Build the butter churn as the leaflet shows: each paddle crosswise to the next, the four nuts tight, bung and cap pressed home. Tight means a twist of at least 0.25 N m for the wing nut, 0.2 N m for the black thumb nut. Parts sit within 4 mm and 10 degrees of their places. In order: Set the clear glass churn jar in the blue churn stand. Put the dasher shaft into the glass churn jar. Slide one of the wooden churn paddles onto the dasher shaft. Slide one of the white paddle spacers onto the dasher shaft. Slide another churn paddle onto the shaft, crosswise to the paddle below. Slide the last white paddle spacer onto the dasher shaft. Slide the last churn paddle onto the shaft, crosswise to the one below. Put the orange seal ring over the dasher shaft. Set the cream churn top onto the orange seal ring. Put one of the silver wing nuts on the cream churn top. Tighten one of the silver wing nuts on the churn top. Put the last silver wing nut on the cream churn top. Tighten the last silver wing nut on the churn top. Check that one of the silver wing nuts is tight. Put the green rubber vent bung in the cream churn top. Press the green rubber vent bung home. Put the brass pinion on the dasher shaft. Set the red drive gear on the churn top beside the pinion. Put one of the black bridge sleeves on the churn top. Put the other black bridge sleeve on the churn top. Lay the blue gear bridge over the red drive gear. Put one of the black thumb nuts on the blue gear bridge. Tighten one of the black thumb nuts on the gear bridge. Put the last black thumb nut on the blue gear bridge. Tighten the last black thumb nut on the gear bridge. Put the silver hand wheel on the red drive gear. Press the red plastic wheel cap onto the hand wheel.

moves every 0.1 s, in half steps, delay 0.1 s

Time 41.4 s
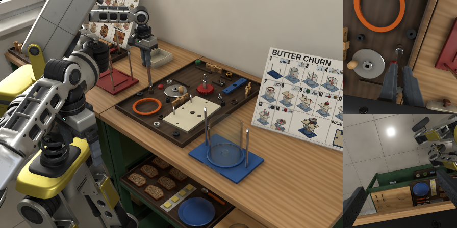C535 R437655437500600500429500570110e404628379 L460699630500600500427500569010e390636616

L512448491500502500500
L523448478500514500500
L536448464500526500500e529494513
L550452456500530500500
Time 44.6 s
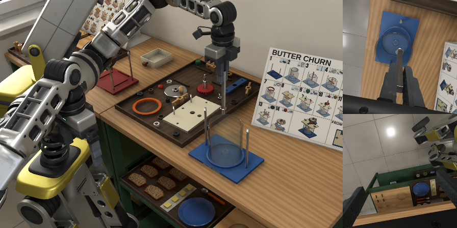C535 R437656437500600500429500570110e404629380 L529664526499600500572501570010e482609580

hold
hold
L502510490
L502524477501500498500
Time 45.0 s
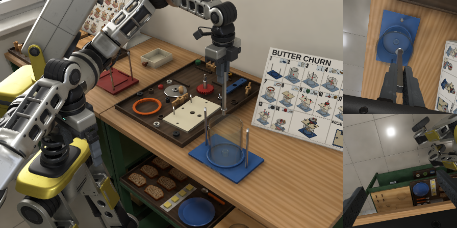C535 R437655437500600500429500570110e404629380 L529665525500600500572500570010e482609579

L503542475
L502554482
L500560489
L498560493500500500500
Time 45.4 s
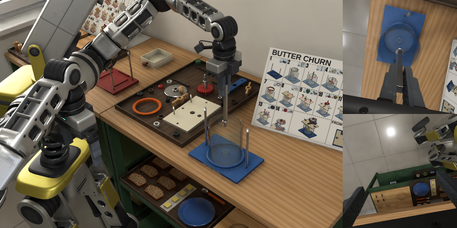C535 R437656437500600500429500570110e404629380 L530677520500600500572500570010e486611577

L500558500
L501558503
L502558505
L501558504
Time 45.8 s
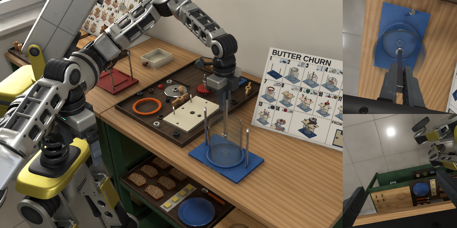C535 R437655437500600500429500570110e404629380 L530690521500600500572500570010e488616576

L499546502
L498532499
L498516499
hold
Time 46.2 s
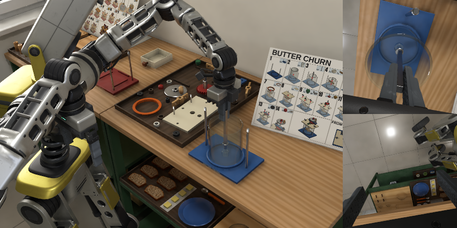C535 R437656437500600500429500570110e404629380 L530698521500600500572500570010e490618576

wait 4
L500500500
L500504500
L500508500
L500506500
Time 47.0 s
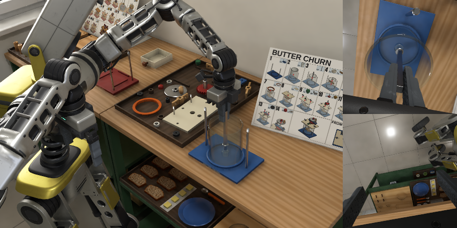C535 R437656437500600500429500570110e404629380 L530699521500600500572500570010e490619576

L498504499
L498506499
L499506497
L501506498
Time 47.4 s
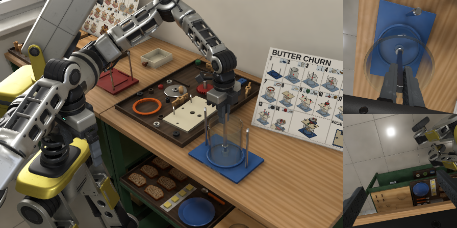C535 R437656437500600500429500570110e404629380 L530700521500600500572500570010e490619575

L501506498
L500504500
L500504500
L500506500
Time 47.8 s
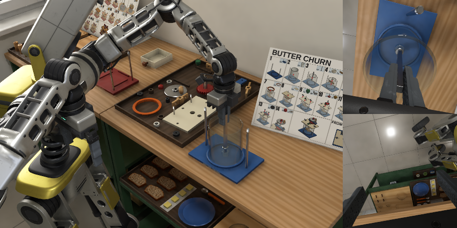C535 R437656437500600500429500570110e404629380 L530701521500600500572499570010e491620575

L500506500
L500504500
L500504500
L500506500
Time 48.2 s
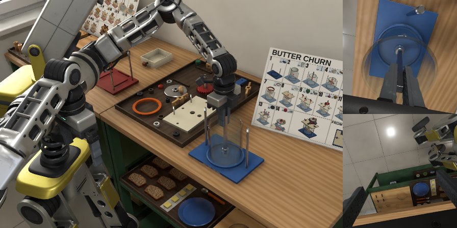C535 R437655437500600500429500570110e404629380 L530703521500600500572500570010e491620575

L499506502
L499506502
L500504500
L498506499
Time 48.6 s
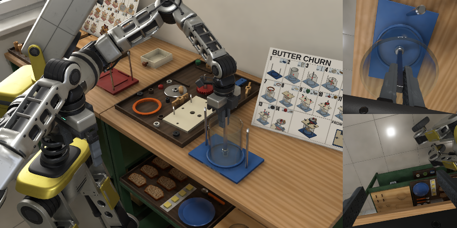C535 R437655437500600500429500570110e404629380 L530704521500600500572500570010e491621575

L500500500
hold
hold
hold
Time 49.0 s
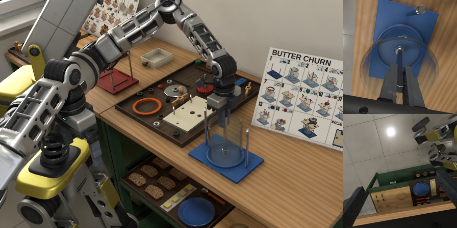C535 R437656437500600500429500570110e404629380 L530704521500600500572500570010e491621575

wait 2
L500500500500500500521
hold
L500502500
hold
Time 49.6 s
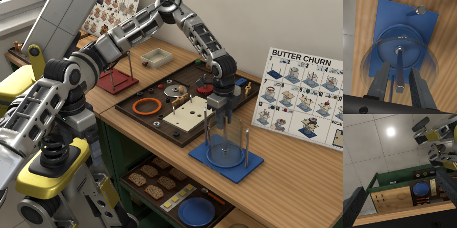C535 R437655437500600500429500570110e404629380 L530704521500600500572500570031e491621575

hold
hold
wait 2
L501480498
L501458498
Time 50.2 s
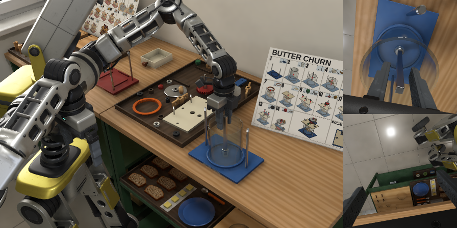C535 R437656437500600500429500570110e404629380 L530704521500600500572500570031e491620575

L497436501
L495426509500498500500
L490434526500490500500
L484452543499480502500
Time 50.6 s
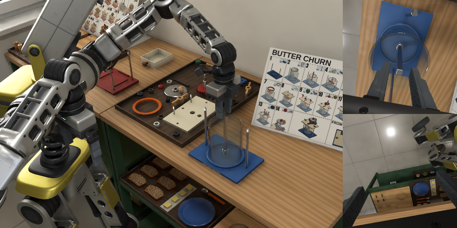C535 R437656437500600500429500570110e404629380 L529689522501600500571499571031e487615579

L476470561501474503500
L465482572502470501500
L461488577500468500500
L461490579500466500500
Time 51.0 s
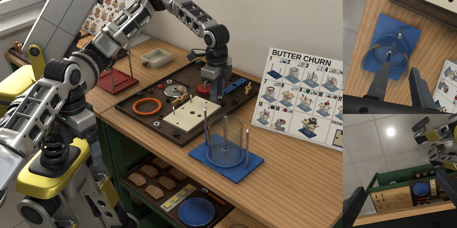C535 R437656437500600500429500570110e404629380 L523683536500600500554500584031e477614594

L462490582502466501500
L464488581502468501500
L465492579499468502500
L466498575499466502500
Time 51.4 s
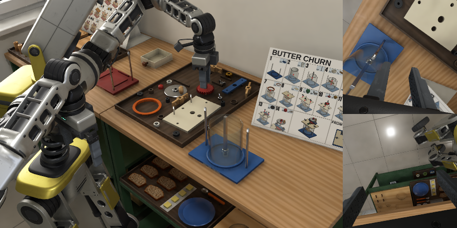C535 R437656437500600500429500570110e404629380 L515681554501600500531500595031e465622610

L472510564502466501500
L478518556502468501500
L479526552502468501500
L480532550502466501500
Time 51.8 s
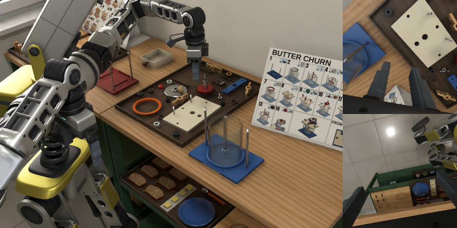C535 R437656437500600500429500570110e404629380 L509683568500600499507501600031e458640620

L480532548502466501500e486638510
L478530547502468501500
L477530551501466503500e465578502
L478530554501466503500e452536510
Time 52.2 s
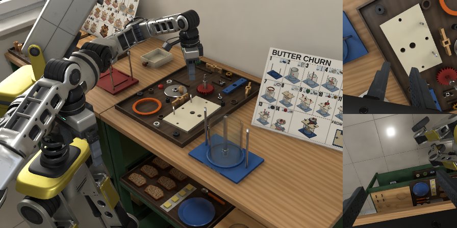C535 R437656437500600500429500570110e404629380 L504690578500600499481501598031e453667621

L479530556504468501500e449524511
L482528555503466499500e450524508
L481528553502466501500e452524504
L479528552502468501500e452522502
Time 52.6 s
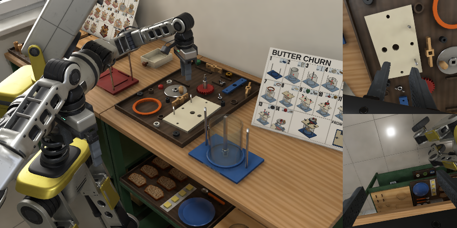C535 R437655437500600500429500570110e404629380 L500696590500600500456501590031e442672623

L482530551500468500500e452514504
L484532550500468500500e453502506
L484536543502472501500e457498506
L486542533502478501500
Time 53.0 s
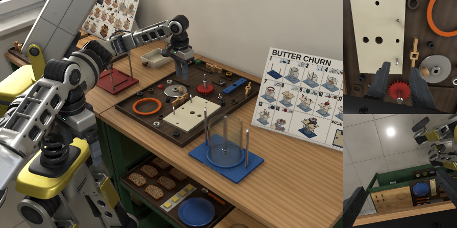C535 R437656437500600500429500570110e404629380 L496703601500600500436500577031e431674624

L489552524500486500500
L492562516500494500500
L494564511500496500500
L497562509500496500500
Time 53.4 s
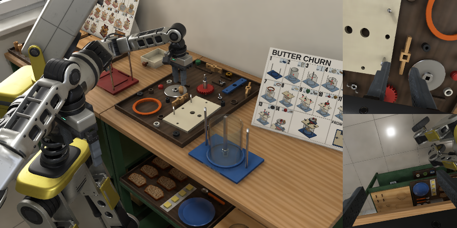C535 R437655437500600500429500570110e404629380 L494716606500600500429500570031e425678623

L498552510500496500500e484504496
L498536510501496498500
L498518506
hold
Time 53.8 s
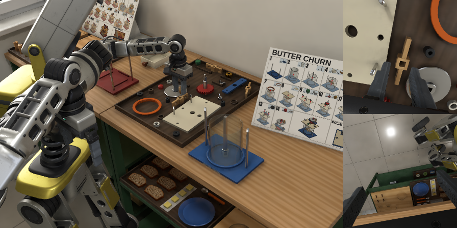C535 R437656437500600500429500570110e404629380 L493726608500600500427500568031e423679622

hold
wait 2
L500504500
L497510501
L497516503500502500500
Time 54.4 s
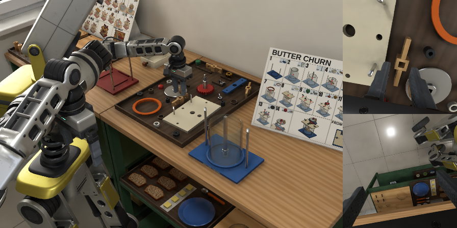C535 R437656437500600500429500570110e404629380 L493727608500600500427500568031e422679622

L498522506
L498524506
L499524504
L500524500
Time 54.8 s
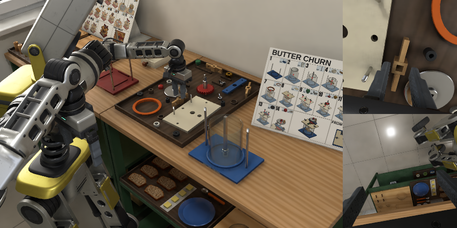C535 R437655437500600500429500570110e404629380 L492731609500600500427500569031e421680621

L500522500
L499518502
L499514502
hold
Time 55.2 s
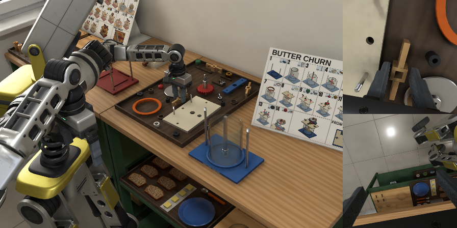C535 R437655437500600500429500570110e404629380 L492736609500600500428500569031e421681621

hold
hold
L500500500500500500470
hold
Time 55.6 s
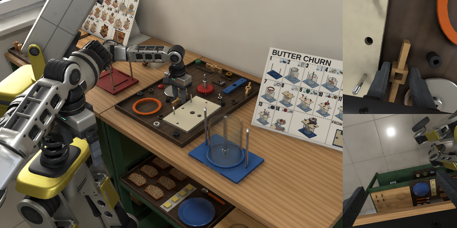C535 R437656437500600500429500570110e404629380 L492736609500600500428500569022e421681621

hold
hold
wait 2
L501488498
L499476497
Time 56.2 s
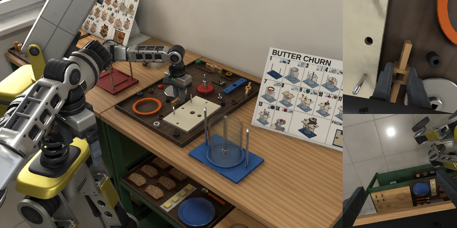C535 R437656437500600500429500570110e404629380 L492735609500600500427500569021e421681621

L500462500
L502450501
L504444495e512484509
L506444489499504502500
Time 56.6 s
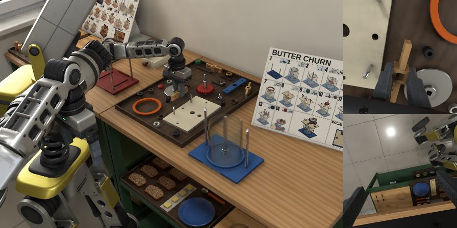C535 R437656437500600500429500570110e404629380 L493725609501600500428500569021e422679622

L513444477499516502500
L521442465500526500500
L526444458500532500500
L525446454500532500500
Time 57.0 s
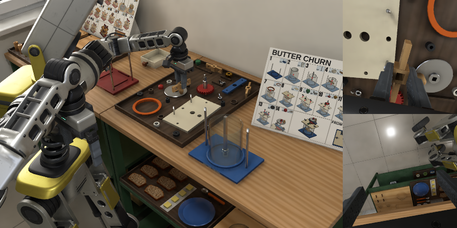C535 R437655437500600500429500570110e404629380 L497712602500600500441500581021e430674624

L526446452500532500500
L524444451500532500500
L526444452500532500500
L528446453499532502500
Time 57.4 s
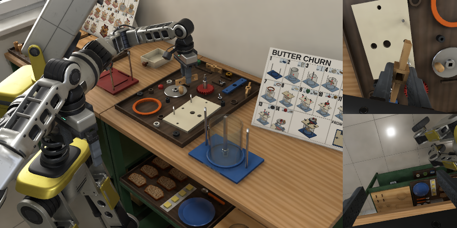C535 R437655437500600500429500570110e404629380 L502700591500600501463499593021e442666624

L529454449499532502500
L529462444498532499500
L526472441498532499500
L526478441498532499500
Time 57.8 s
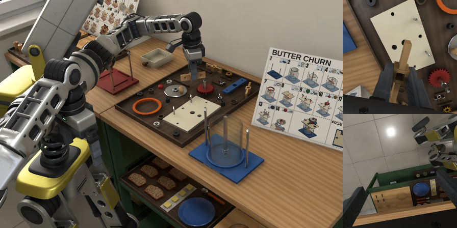C535 R437656437500600500429500570110e404629380 L508691579499600500487500599021e454654622

L528482440500532500500
L530482436500532500500
L530482434498532499500
L530484434498532499500e548452462
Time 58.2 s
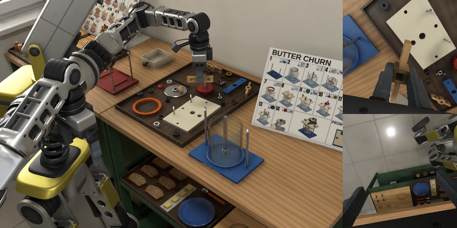C535 R437656437500600500429500570110e404629380 L515687565499600500512500599021e465639616

L528484436500532500500
L528484436500534500500
L528484436499534497500
L527486437498532499500
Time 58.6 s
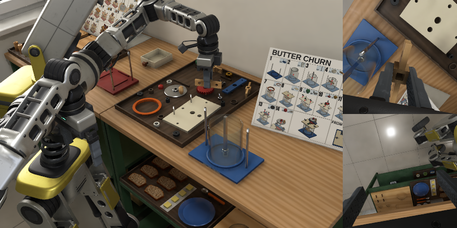C535 R437655437500600500429500570110e404629380 L521684550500600501537500593021e475630606

L524484439498532499500
L524484441500530500500e530464447
L521490448500526500500
L518496456498522499500
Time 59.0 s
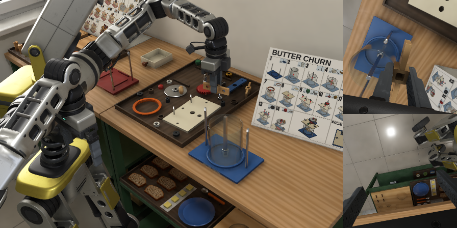C535 R437655437500600500429500570110e404629380 L526681537499600501557500582021e482623594

L516502461498516499500
L514506467501512498500
L511508470501510498500
L510508472500510500500
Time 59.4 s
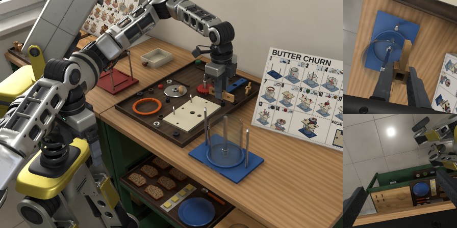C535 R437656437500600500429500570110e404629380 L529682529500600500565500576021e486621587

L510508472500510500500
L510508472500510500500
L507506475498508499500
L504504482498506499500
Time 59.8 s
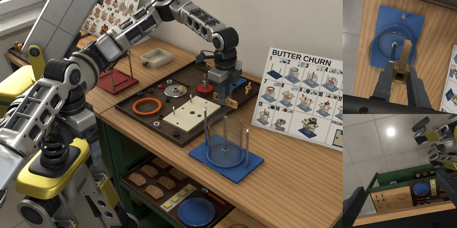C535 R437656437500600500429500570110e404629380 L531684523500600500571500571021e489621581

L503502491
hold
hold
hold
L498504499
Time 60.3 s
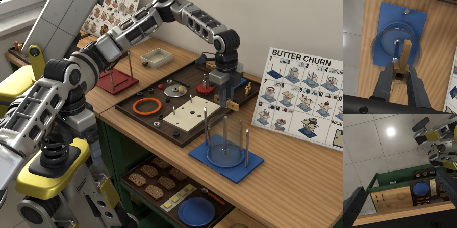C535 R437655437500600500429500570110e404629380 L532684522500600500572500570021e490622580

L497508497
L498514495
L496516492
L496514492
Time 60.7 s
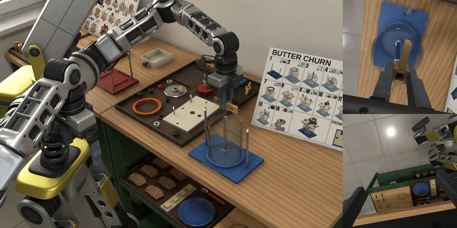C535 R437656437500600500429500570110e404629380 L531687521500600500572500570021e490622580

L498512493
L499512496
L499512497
L501510498
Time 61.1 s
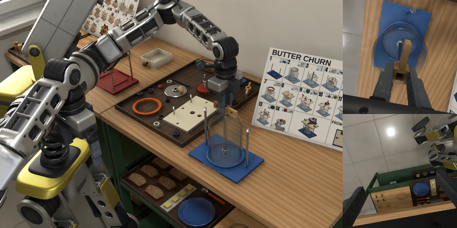C535 R437656437500600500429500570110e404629380 L531689520500600500572500570021e491623579

L500510500
L499508502
L499506502
hold
